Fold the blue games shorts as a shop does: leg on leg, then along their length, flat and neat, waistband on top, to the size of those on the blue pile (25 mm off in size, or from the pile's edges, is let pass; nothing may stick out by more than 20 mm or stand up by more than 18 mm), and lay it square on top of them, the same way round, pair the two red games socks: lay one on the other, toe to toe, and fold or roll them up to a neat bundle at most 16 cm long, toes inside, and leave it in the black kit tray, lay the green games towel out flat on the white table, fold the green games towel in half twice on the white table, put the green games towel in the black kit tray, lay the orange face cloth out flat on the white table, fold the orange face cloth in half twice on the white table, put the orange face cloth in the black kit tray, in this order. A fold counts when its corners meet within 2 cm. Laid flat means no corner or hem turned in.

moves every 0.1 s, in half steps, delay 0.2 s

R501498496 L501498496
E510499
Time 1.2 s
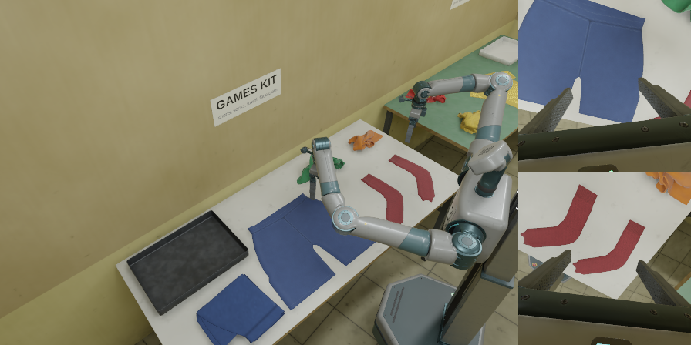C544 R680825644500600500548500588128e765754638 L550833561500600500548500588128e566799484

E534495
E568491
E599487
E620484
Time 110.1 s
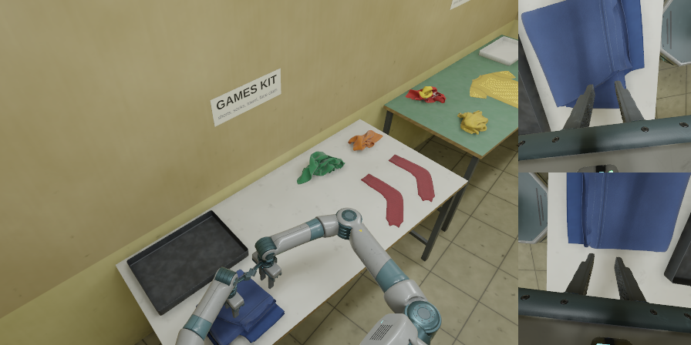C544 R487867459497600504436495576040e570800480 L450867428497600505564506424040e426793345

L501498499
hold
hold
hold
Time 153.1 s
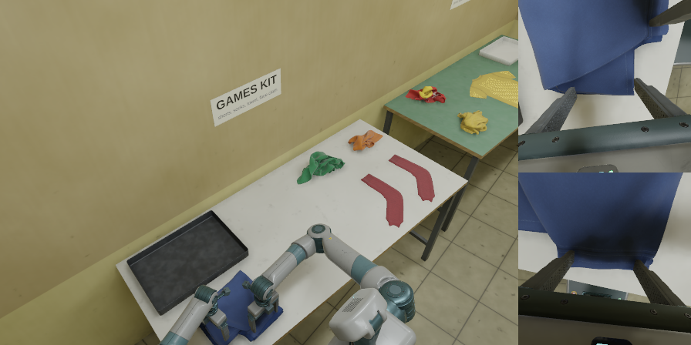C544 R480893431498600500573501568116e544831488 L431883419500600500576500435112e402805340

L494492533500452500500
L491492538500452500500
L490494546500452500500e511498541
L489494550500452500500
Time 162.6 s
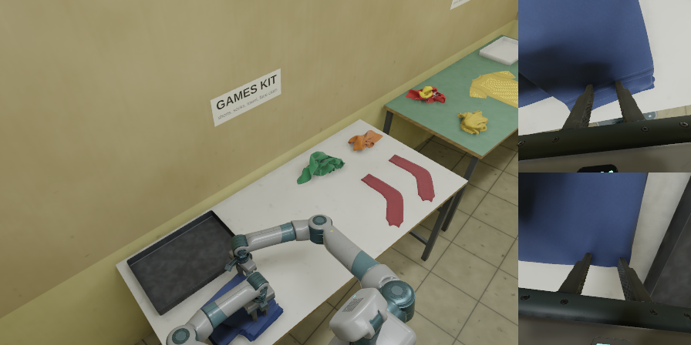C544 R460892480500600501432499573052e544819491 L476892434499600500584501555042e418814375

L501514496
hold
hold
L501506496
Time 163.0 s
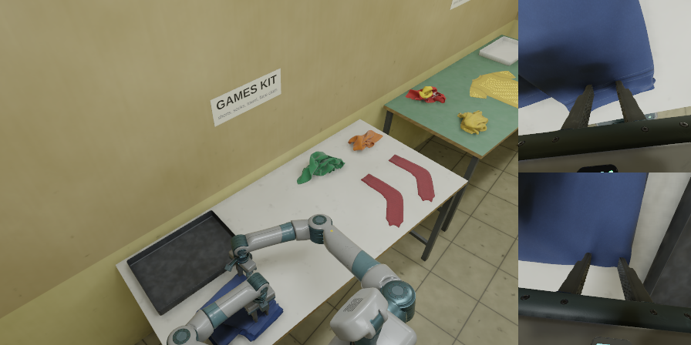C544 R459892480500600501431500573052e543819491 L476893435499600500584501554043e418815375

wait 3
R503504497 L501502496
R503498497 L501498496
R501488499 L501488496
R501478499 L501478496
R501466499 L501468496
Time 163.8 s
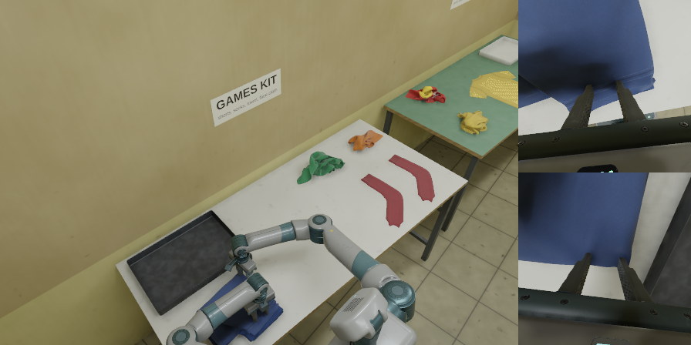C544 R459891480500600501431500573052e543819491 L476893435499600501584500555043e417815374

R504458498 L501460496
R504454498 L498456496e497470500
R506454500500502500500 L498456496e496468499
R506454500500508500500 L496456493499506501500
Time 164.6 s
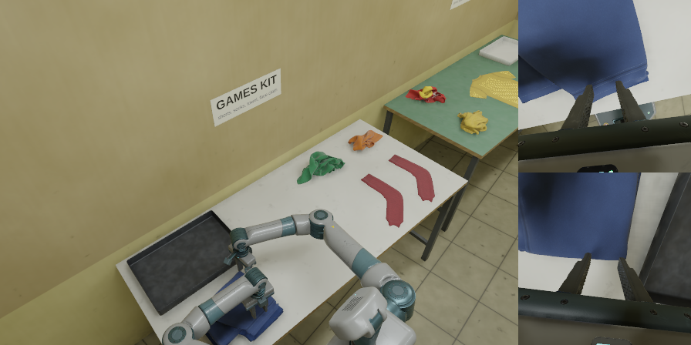C544 R460880480500600500434500576052e544812493 L476881433499600500585500552044e416807374

R541458486500526500500 L462458456502522504500
R548460484500526500500 L453458448502522504500
R555460483500524500500 L447460439502520504500
R562460481499524499500 L441460431502520504500
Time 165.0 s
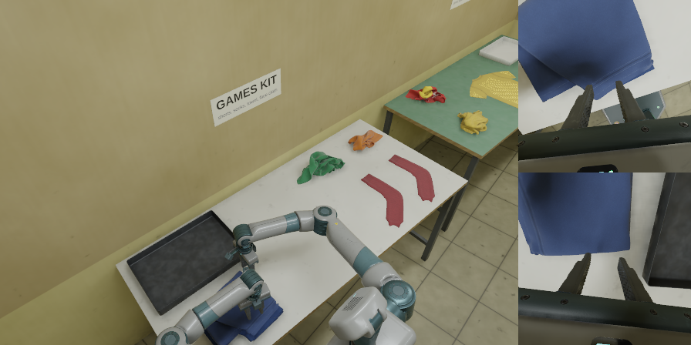C544 R465873479500600501446499584052e549810495 L470874428498600502591501541044e412802367

R566460480499526499500e546482521 L436458425502520504500
R571462477499526499500 L430460417502522504500e464472386
R576464475499526499500 L425460413502522504500
R574464477499522499500 L427462417502520504500
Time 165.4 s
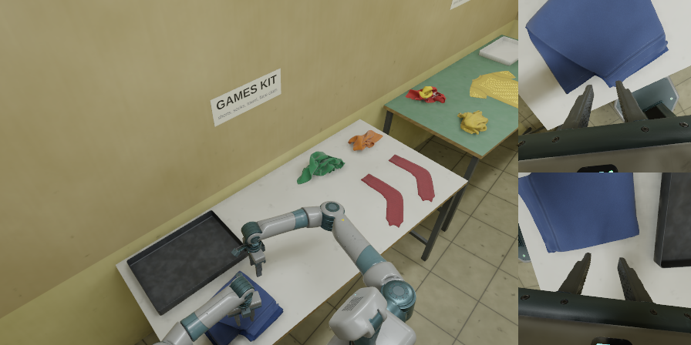C544 R476866476500600501461499592052e559806500 L459867416496600504596503528044e404796348

R570470478499520499500 L435468423500516503500
R555478483499516499500 L450476439500512503500
R538486489 L465482459499508501500
R522492494499506499500 L481490477
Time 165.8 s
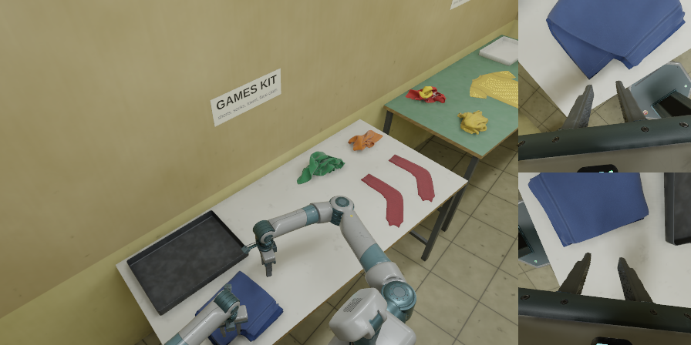C544 R488860472500600500474499596052e568803503 L447861402494600506598504517044e400793328

R511496497
hold
R501498499500500500500
R501498499
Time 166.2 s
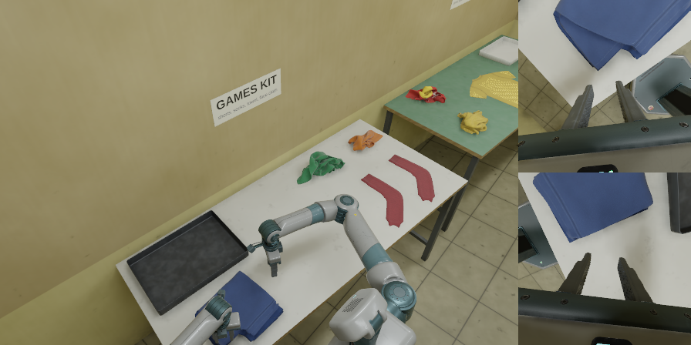C544 R491859471500600500477500597052e569803503 L443859398494600506599505514044e400793324

hold
B500499500
B500496500
B500491499
B500486499
B500481499
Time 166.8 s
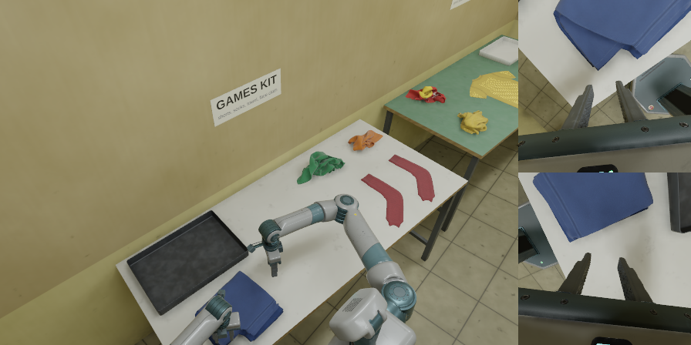C544 R492859471500600500477500597052e570803503 L444859398494600506599505515044e400792324

L504498501 B500476499
B499472498
B499468498
B500464498
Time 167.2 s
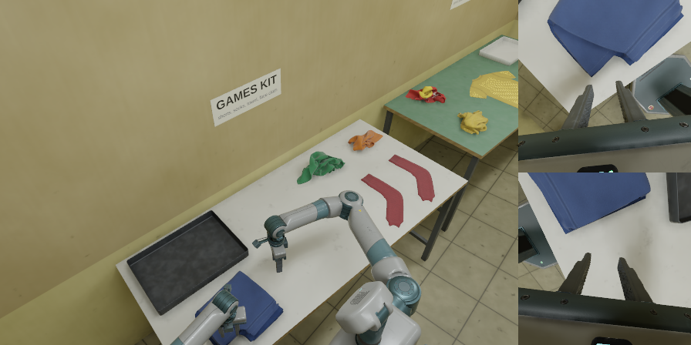C544 R499859478500600500478500597052e579803511 L451859406494600506599505514044e409792333

B500459497
B499455497
B499452497
B499448497
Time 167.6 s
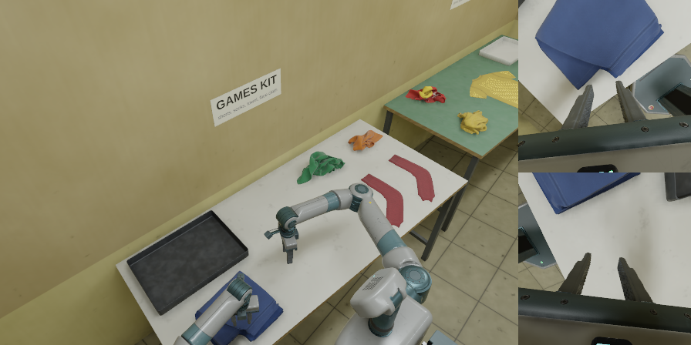C544 R511859488500600500478500598052e589803519 L462859416494600506599505513044e418792342

B499445496
B499442496
B499439496
B499436496
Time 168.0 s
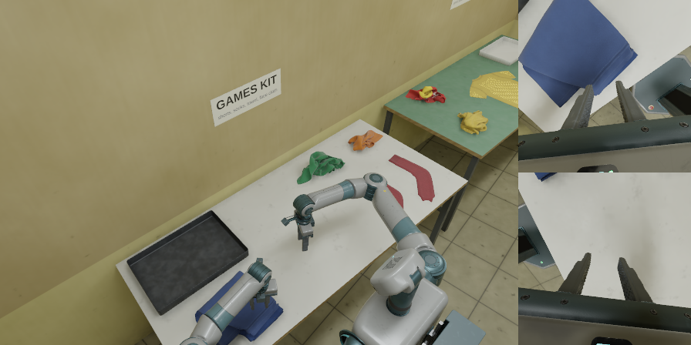C544 R529859503500600500479500598052e608803534 L479859432494600506599505513044e435792359

B499434496
B499432496
B499430495
B499429495
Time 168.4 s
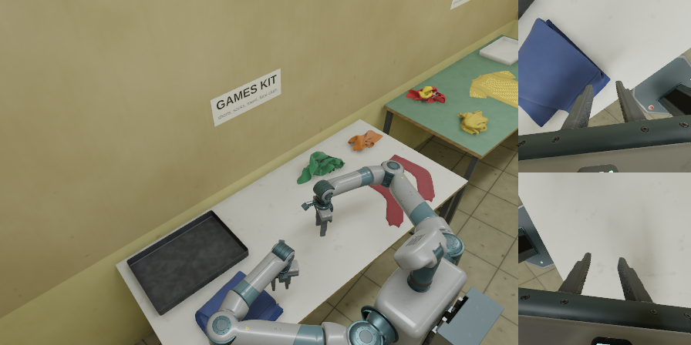C544 R552859523500600500481500598052e631803552 L501859452494600506599505511044e456792379

B499428495
B499427495
B499426496
B499426496
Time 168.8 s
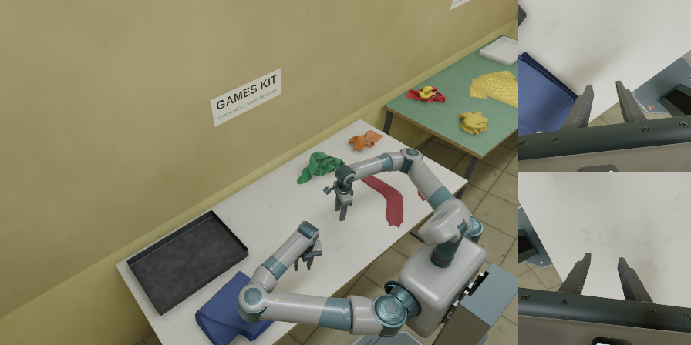C544 R581859547500600500482500598052e664803578 L529859477494600506599505510044e486792407

B499426495
B499426495
B499427495
B499429495
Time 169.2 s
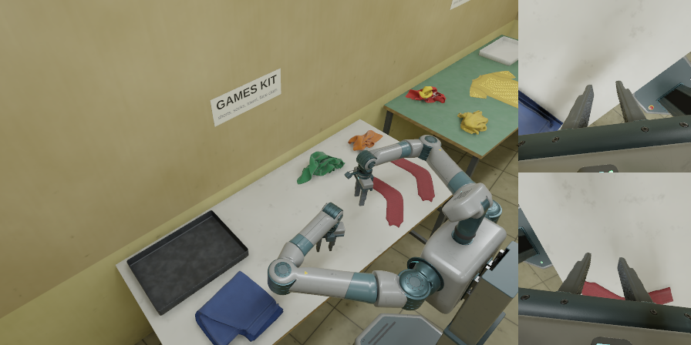C544 R605859566500600500483500599052e685803593 L552859496495600506600505508044e505792425

B499430496
B499431496
B499433496
B499436496
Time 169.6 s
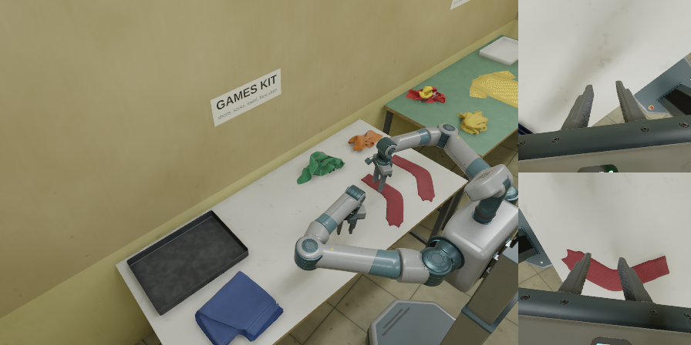C544 R632859587500600500485500599052e712803613 L578859518495600506600505507044e529792447

B499438496
B499440496
B499443496
B499447496
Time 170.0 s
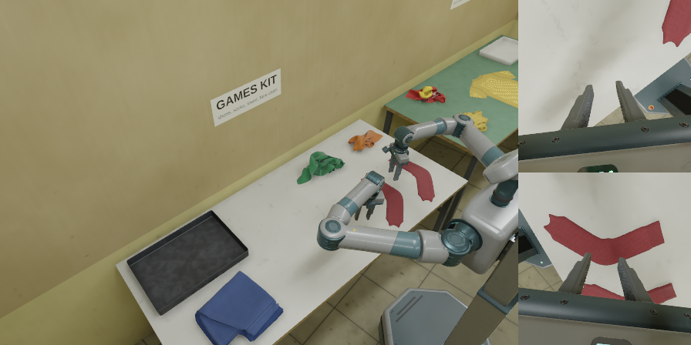C544 R656859605500600500486500599052e736803630 L602859537495600506600505506044e552792467

B499451497
B499454497
B500458497
B500462498
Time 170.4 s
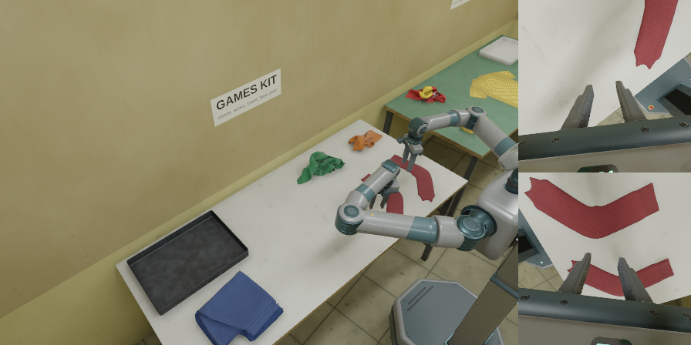C544 R679859621500600500487500599052e762803647 L624859554495600506600505505044e575792486

B500466498
B499471498
B499475498
B500480499
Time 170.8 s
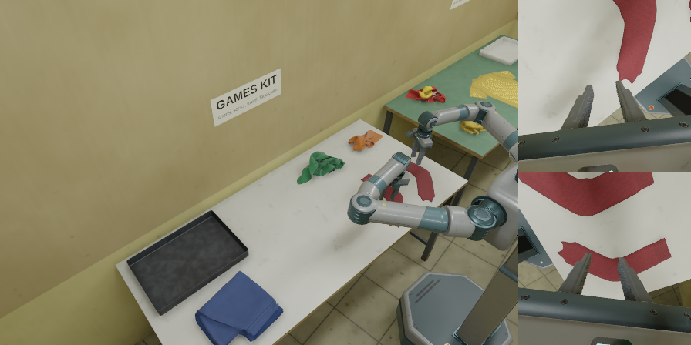C544 R692859631500600500488500599052e772803654 L636859564495600506600505504044e585792494

B500484499
B500489499
B500494500
hold
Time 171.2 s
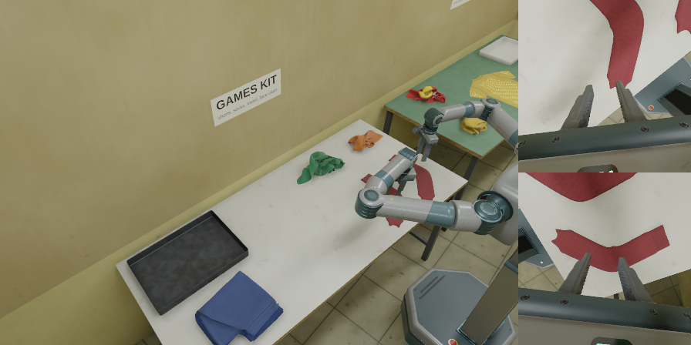C544 R700859637500600500488500599052e782803660 L644859570495600506600505503044e593792501

hold
hold
hold
hold
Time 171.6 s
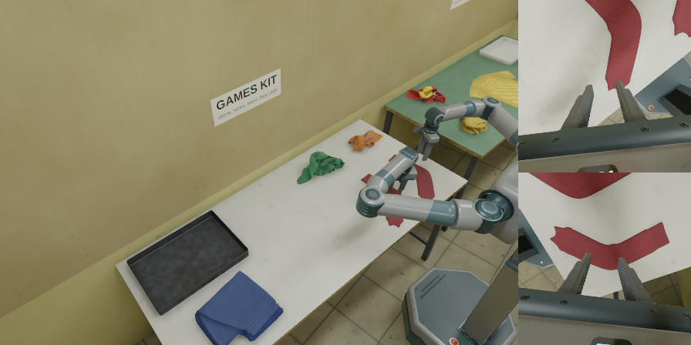C544 R701859637500600500488500599052e782803660 L645859570495600507600505503044e593792501

R501500506500498500486 L512500504500496500494
R496502512500496500500 L524502511500492500500
R490506527500492500500 L545506524500484500500
R486510542500490500500 L567510538498478499500
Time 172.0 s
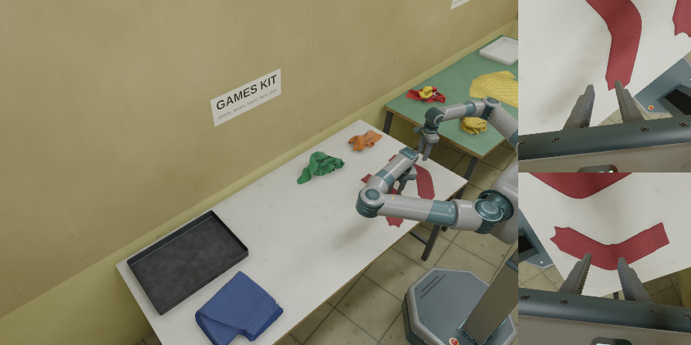C544 R701859637500600500488500599039e782803660 L645859570495600507600505504038e593792502

R481516556500486500500 L586514549500470497500
R479520564502484501500 L596518555500464497500
R478522566502482501500 L601522556500462497500
R478522563502482501500 L602524554500460497500
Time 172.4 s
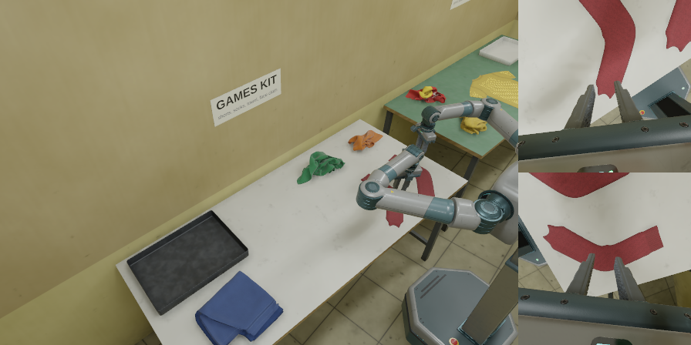C544 R698861643500600500483501598038e781804660 L654861576495600505599504516038e597793514

R477524560502482501500 L597524550500460497500e554512608
R478526559502482501500 L593526550501460496500
R479528554502482501500 L587528548502460497500
R482528551502480501500 L584528545502460497500
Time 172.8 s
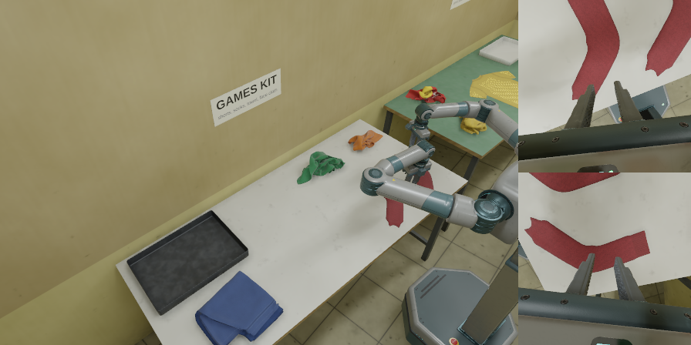C544 R694865656500600499471501596038e778806660 L673866587495600503591504541038e608796539

R481530548502480501500 L577530540500460497500
R484532545502482501500e476510495 L573530540500460497500
R484532541502482501500 L566532535501460496500
R484532538502482501500 L562534531501460496500
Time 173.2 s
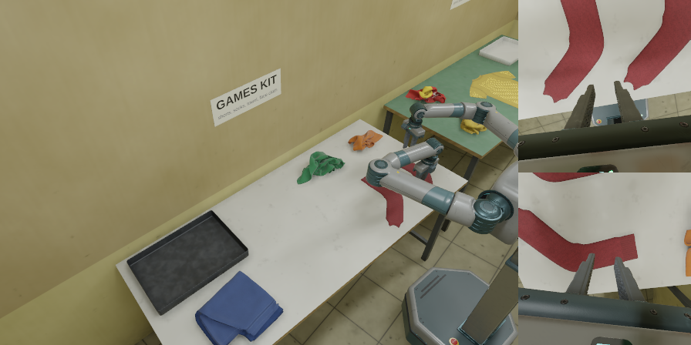C544 R691871665500600499460501592038e775809659 L687871594496600502579502561038e618800553

R486534535502482501500 L556534529502460497500
R487534530502482501500 L551536526501460498500
R490536527502482501500 L546536522500460497500
R490536523503482500500 L540538520500460497500
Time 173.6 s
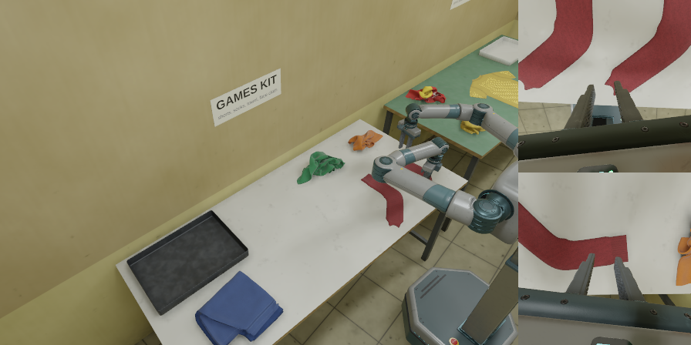C544 R688877672500600499451501587038e772811658 L697877600497600501562501578038e626805561

R491538518503482500500 L532538517501460496500
R492538514502480501500 L528538513502460497500
R494538511500480500500 L520538507502460497500
R498538506500482500500 L514538505501462498500
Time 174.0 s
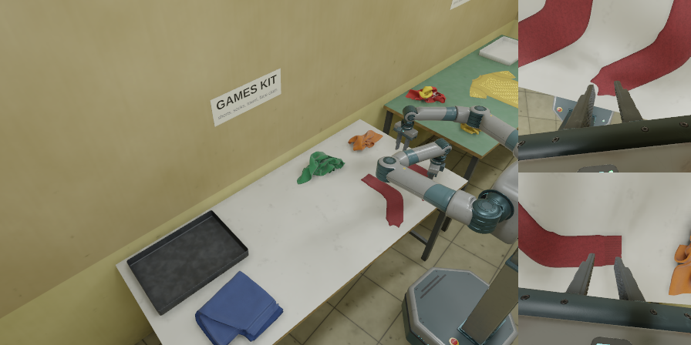C544 R686883676500600500443500582038e770813657 L703883604498600500545501589038e630810564

R498540503502486501500 L509540502500472497500
R500542500 L504542501501482498500
R501544498 L501546498e499526494
R500546497 L500548497500496500500e502524497
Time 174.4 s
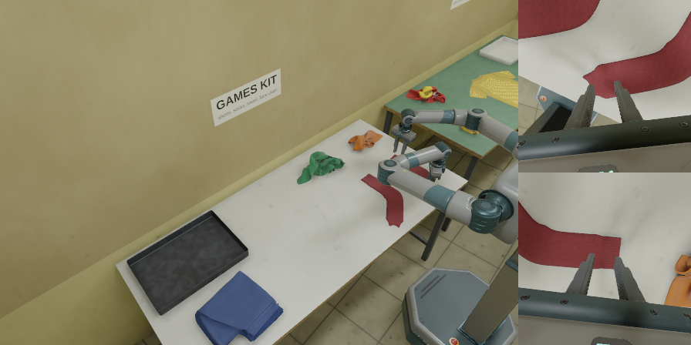C544 R686891678500600500434500575038e768818656 L706890605500600500523500597038e632817565

R500544497 L500546497e505528496
R500542497 L500542497e504528495
R500532497500500500500 L500532497
R500520497 L500520497
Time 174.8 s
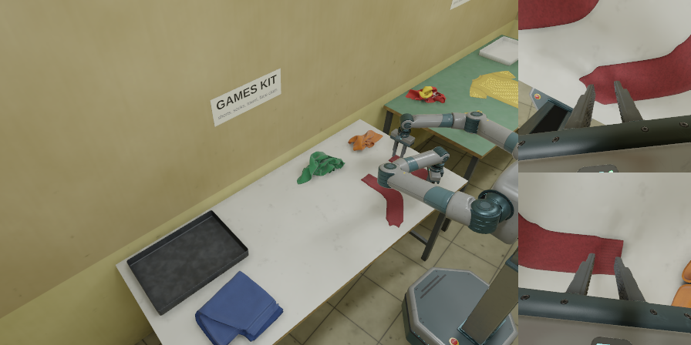C544 R686898678500600500433500574038e768821655 L706898605500600500520500598038e633820564

hold
L500504497
hold
hold
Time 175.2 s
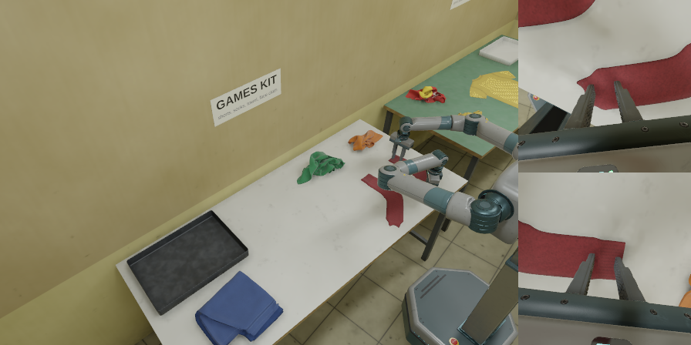C544 R686902678500600500433500574038e767823655 L706902605500600500520500598038e633823564

R503504492500500500497 L500502503500500500497
R507504490500500500508 L502504507500500500496
R510504487500500500497 L503504510
R510504487 L503502510500500500497
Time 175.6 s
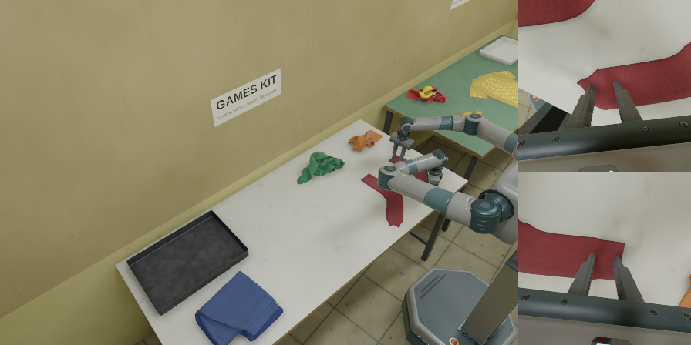C544 R686902677499600500433500574035e767823655 L706902605500600500520500598034e633823564

R510504490498500499497 L503502510
R510504490 L503502510500500500497
R510504490498500499497e502498501 L502504511
R511504488 L503502510500500500497
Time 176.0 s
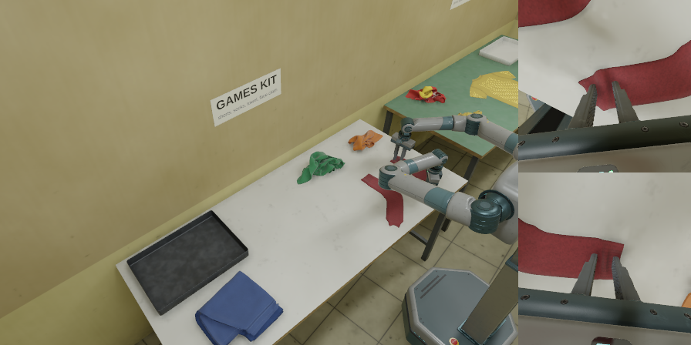C544 R687902676499600500433500574029e769823655 L707902607500600500520500598027e635823565

R507504490501500498497
L500502503500500500497
R504504495500500500497
R504504495498500499500 L498502499500500500497
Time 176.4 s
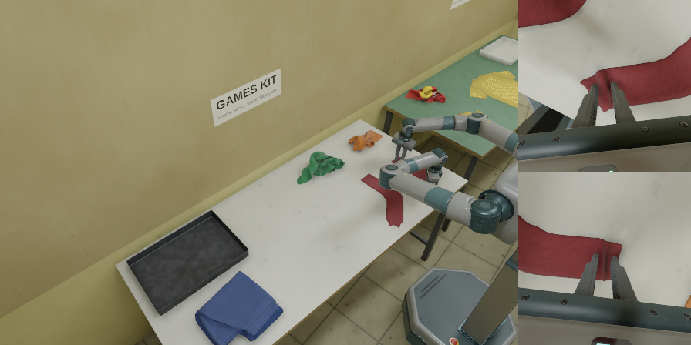C544 R688902675500600501433499574023e771822656 L707902609500600500520500598021e635823565

R502504497498500499497
L500504497500500500497
R502504497500500500497
L500502497500500500497
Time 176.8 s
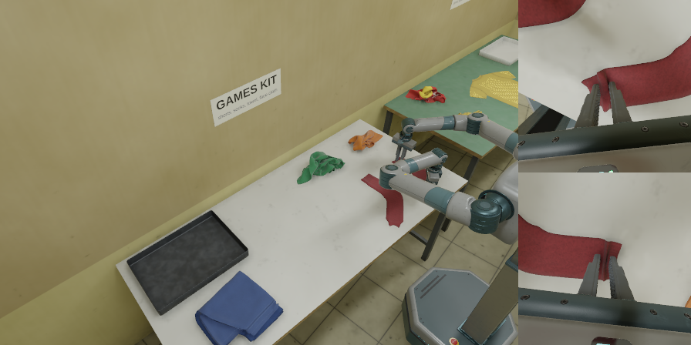C544 R688902675500600500433500574018e771823656 L707902609500600500520500598015e635823565

R502504497500500500497
L500502497500500500497
R501504496498500499497
L500504497500500500497
